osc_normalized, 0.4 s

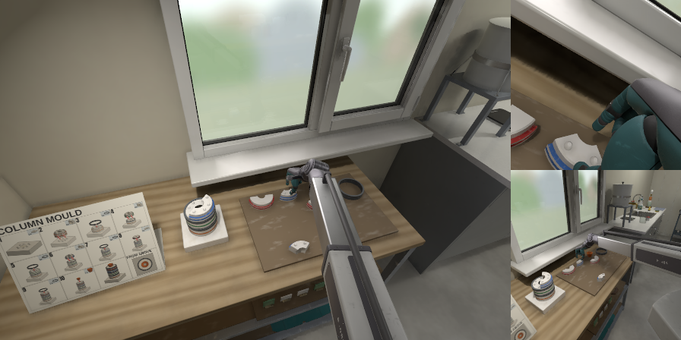R 789 373 80, -10 13 -99, 81 58 0, 21, tips 15 19 122, 15 76 123, 6 36 86, -8 31 78, -18 32 70. Base. Camera 31 206 883, 68 30 -68, 40 -92 0

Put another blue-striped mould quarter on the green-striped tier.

[-0.014, 0.002, -0.135, -0.001, 0.000, 0.007, 0.55, 0.000, 0.000, 0.000, 0.000, 0.000, 0.000, 0.000, 0.000, 0.000, 0.000, 0.000, 0.000, 0.000, 0.000, 0.000, 0.000, 0.000, 0.000]
